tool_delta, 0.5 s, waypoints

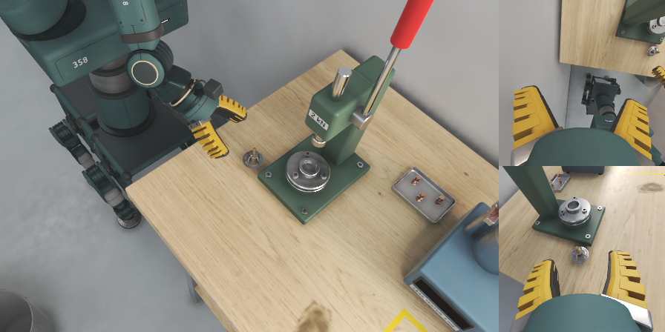R 3 638 453, 72 63 -28, -36 0 -93, 66. L 227 414 709, 0 100 0, -75 0 -66, 87. Camera 730, 5 86 51, 100 -6 0

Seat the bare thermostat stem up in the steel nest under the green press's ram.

R498495507500503499499 L500500500500500500501
